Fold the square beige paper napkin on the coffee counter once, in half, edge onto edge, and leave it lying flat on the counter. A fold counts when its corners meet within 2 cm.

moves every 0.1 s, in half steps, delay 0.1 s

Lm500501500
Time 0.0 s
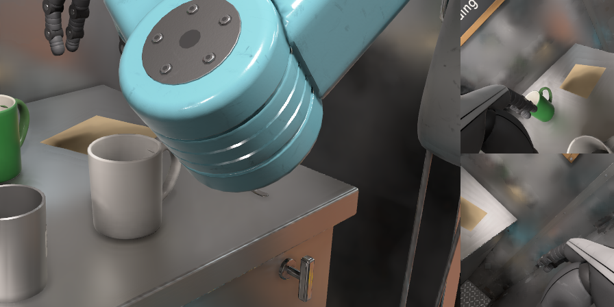C524 R541547505500600500430500571096t515488623i521606624m504606625e604554480 L467552427500600500571500429096t515512623i521394624m504394625e500533345

L500504514500498500500t500498500i500501500
L501510538500494500500t500491503i500506502m500503501
L500516565500490500500t500495501i500504501m500503500
L499522589500488500500t500501500i500501500m500502500
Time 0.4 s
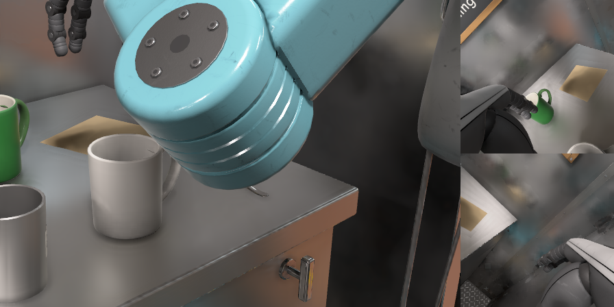C524 R541547505500600500430500571096t515488623i521606624m504606625e604554480 L467553435500600500573500432094t515506625i521398626m504396626e498536353

L500526601500488500500
L501528603500486500500i500496499
L500532601501486502500
L498536602501486502500
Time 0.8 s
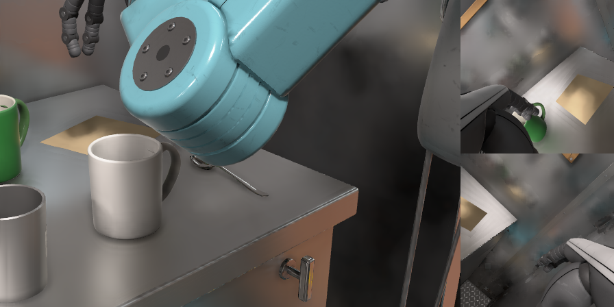C524 R541547505500600500430500571096t515488623i521606624m504606625e604554480 L467560456500600499580499440096t515510624i521399626m504397626e497542376

L496542599501486502500
L495546597503486501500
L493554591502486499500
L489562584500486500500
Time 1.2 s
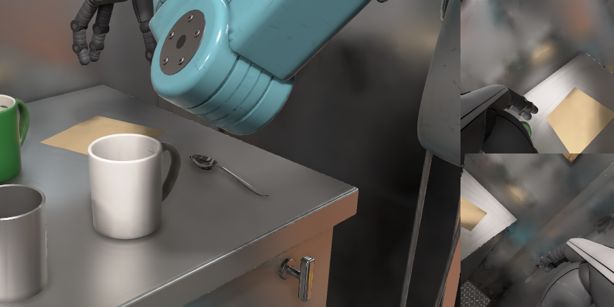C524 R541547505500600500430500571096t515488623i521606624m504606625e604554480 L466569477501600500586499448096t515510624i521397625m504397626e500543396

L487564567501488502500
L487558545
L487548523503496501500
L489536509
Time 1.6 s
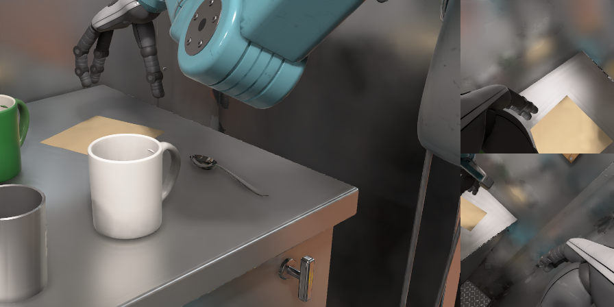C524 R541547505500600500430500571096t515488623i521606624m504606625e604554480 L463581487500600499589500454096t515510624i521397625m504397626e504543406

L494522506
hold
hold
hold
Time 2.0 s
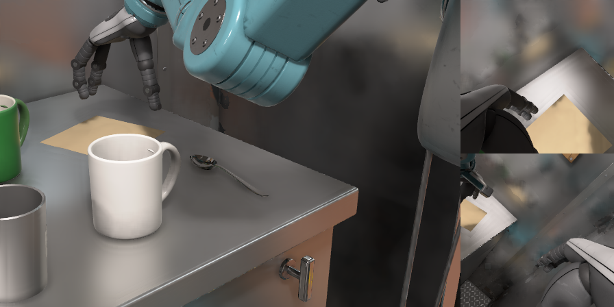C524 R541547505500600500430500571096t515488623i521606624m504606625e604554480 L462583488500600500589500454096t515510624i521397625m504397626e504543406

L497502499
L489512505501500502500
L479524512
L474540515502500503500
L476550514503500505500
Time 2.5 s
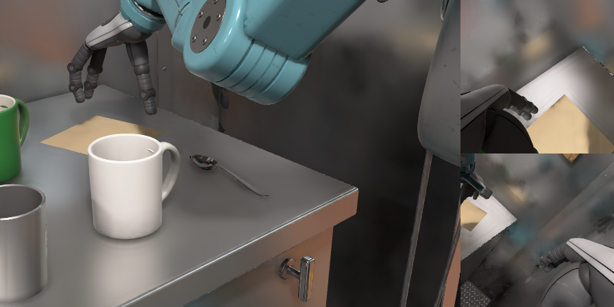C524 R541547505500600500430500571096t515488623i521606624m504606625e604554480 L459587490499600501589501454096t515510624i521397625m504397626e504542409

L487546509503502505500
L492532503
L498520501502500503500
L500512500
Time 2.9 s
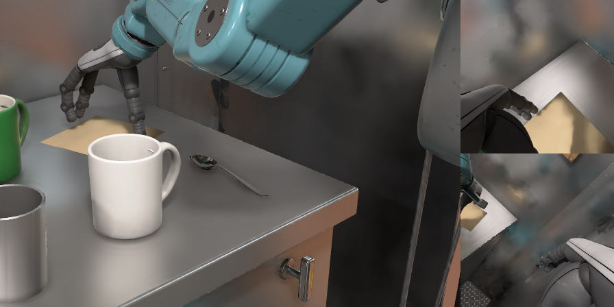C524 R541547505500600500429500571096t515488623i521606624m504606625e604554480 L456595491496600502588504453096t515510624i521397625m504397626e506542410

hold
L500502500
hold
hold
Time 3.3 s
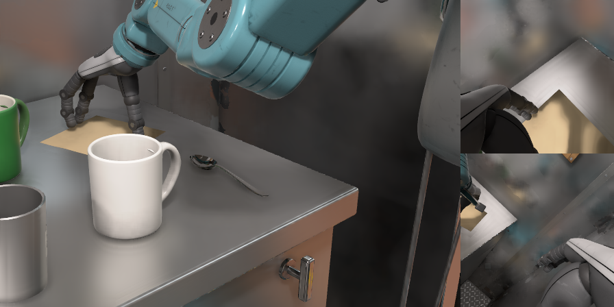C524 R541547505500600500429500571096t515488623i521606624m504606625e604554480 L456597491495600503588505454096t515510624i521397625m504397626e506542410

L500502500
L500504500
L500504500
hold
hold
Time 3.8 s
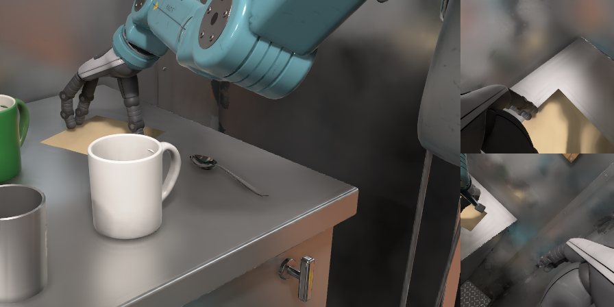C524 R541547505500600500430500571096t515488623i521606624m504606625e604554480 L456597491495600503588505453096t515510624i521397625m504397626e506542410

L500502500
L500506500t500499500
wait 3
L499506498497500495500
L497508499494500492500t501498501
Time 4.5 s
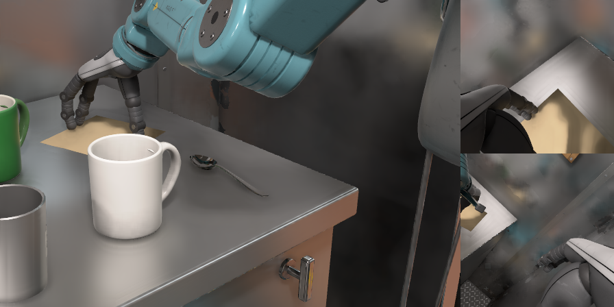C524 R541547505500600500430500571096t515488623i521606624m504606625e604554480 L456598492496600502588505453096t515510623i521397625m504397626e506542411

L498506501496500493500
hold
Lt501500500m500499500
Lt500501500
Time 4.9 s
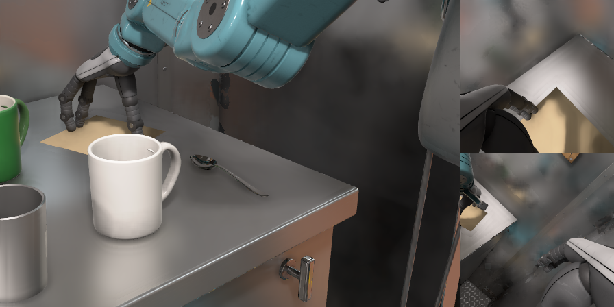C524 R541547505500600500429500571096t515488623i521606624m504606625e604554480 L456598492499600500588501453096t516509624i521397625m504397625e506540412

hold
L501506497500500500500
hold
L499506498500500500500m501500501
L499506498
hold
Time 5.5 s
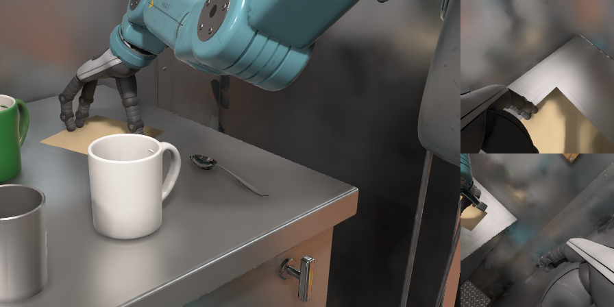C524 R541547505500600500430500571096t515488623i521606624m504606625e604554480 L456598492499600501588502453096t515510624i521397625m504396625e506541412

hold
L501500497t500499500
L499494498500500500500m500501500
L497494502
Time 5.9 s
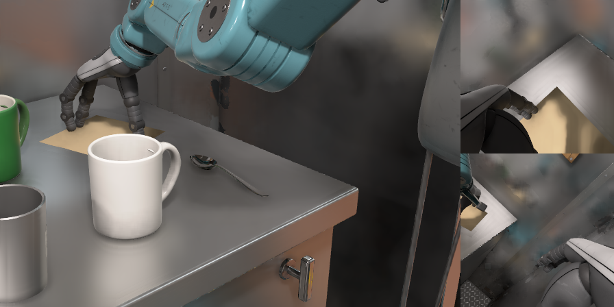C524 R541547505500600500430500571096t515488623i521606624m504606625e604554480 L456598491499600501588502453096t515509624i521397625m505396626e506541412

L493496504
L496500505
L497506502
L500510500
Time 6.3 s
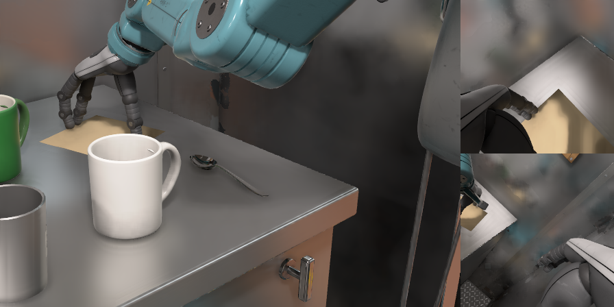C524 R541547505500600500429500571096t515488623i521606624m504606625e604554480 L455598492498600501588502453096t515509624i521397625m504397625e505540413

L500508500
L502506499499500498500m500499500
hold
hold
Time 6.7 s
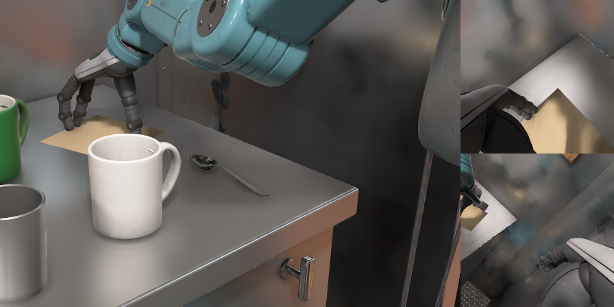C524 R541547505500600500429500571096t515488623i521606624m504606625e604554480 L455598492499600501588502453096t515509624i521397625m504397625e506540413

L500506500499500498500t500495501i500501500m500503500
L500504500498500497500t500489501i500507500m500508500
L500498500t500486501i500511500m500512500
L501494497498500497500t500488500i500511500m500513500
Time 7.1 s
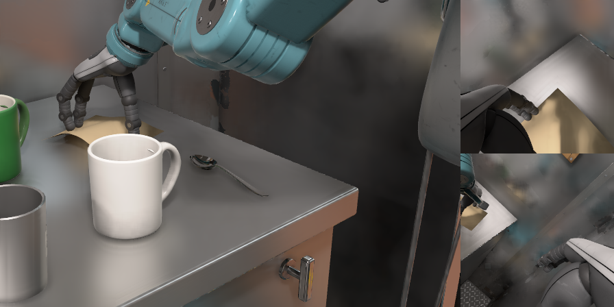C524 R541547505500600500430500571096t515488623i521606624m504606625e604554480 L455598492500600500588500453081t515500625i521405626m504403625e505540414

L501492497t500490500i500511500m500512500
L500490500t500489500i500511500m500512500
L500490500t500487500i500511500m500512500
L498492501t500489500i500511500m500512500
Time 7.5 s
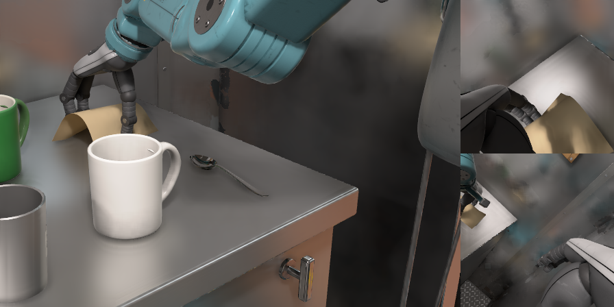C524 R541547505500600500430500571096t515488623i521606624m504606625e604554480 L456596492501600500588499453053t515487625i521418626m504419625e505540413

L500494500t500491500i500512500m500512500
L500494500t500491500i500512500m500512500
L500496500t500490500i500513500m500512500
Lt500489500i500511500m500511500
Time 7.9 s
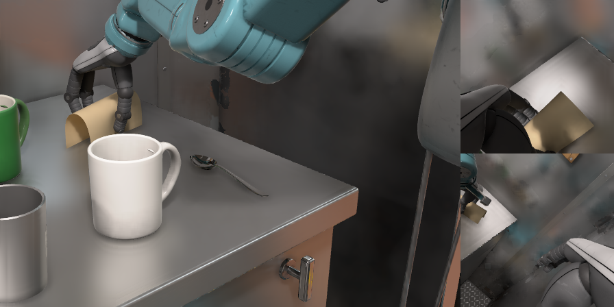C524 R541547505500600500430500571096t515488623i521606624m504606625e604554480 L455595492501600499588499453027t515475625i521433626m504434625e505539413

L500498500t500493500i500507500m500505500
Lt500495500m500503500
Lt500498499i500503499
Lt500494498i500505498m500503499
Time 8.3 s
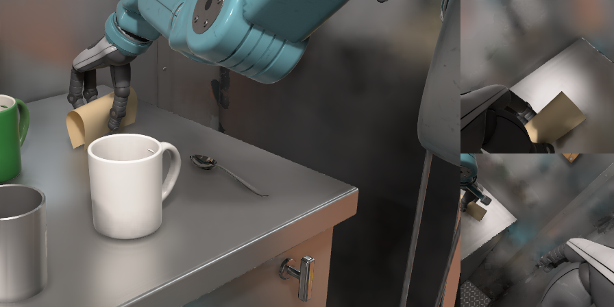C524 R541547505500600500429500571096t515488623i521606624m504606625e604554480 L456594492501600499588499453013t515468625i521440626m504440625e505539413

Lt501491497i500508498m500504499
hold
hold
Lt500498500i500501500
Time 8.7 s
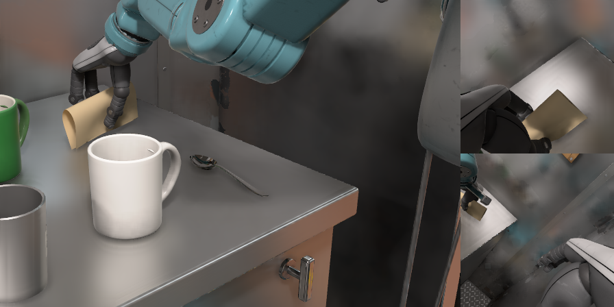C524 R541547505500600500429500571096t515488623i521606624m504606625e604554480 L455594492501600499588499453001t516461622i521447624m504443624e505539413

Lt499500500
Li499500500
L500504500t499510503i500490503m500490503
L500508500501500502500t499532504i501468504m500473504
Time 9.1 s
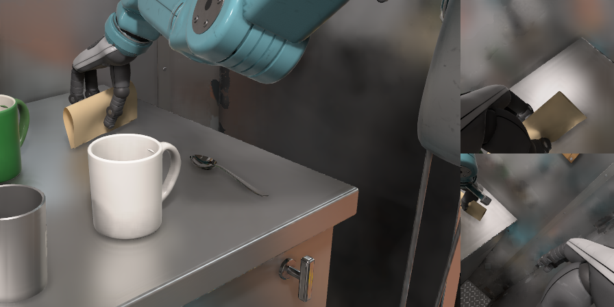C524 R541547505500600500430500571096t515488623i521606624m504606625e604554480 L455595492501600499588499453005t515463623i521445625m504442625e505539413

L500508500t500544501i500458501m500460502
Lt500540497i500460496m500462498
Li500476496
Lm500488498
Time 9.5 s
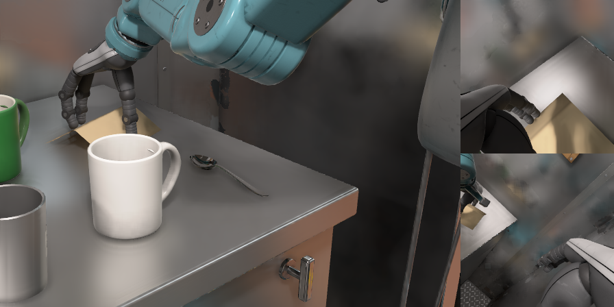C524 R541547505500600500429500571096t515488623i521606624m504606625e604554480 L455596492500600500588500453095t515508624i521397625m504398626e505540413

L500498500m500496499
L500496500
L500494500
L500494500
